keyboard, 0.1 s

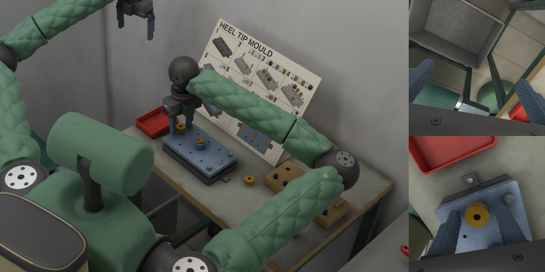R -1 1213 1406, -1 100 0, 82 1 57, 45. L -164 1097 1756, 0 100 0, 84 0 -54, 110. Camera 1283, 4 66 75, 100 -6 0

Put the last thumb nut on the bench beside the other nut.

R> r1 w1
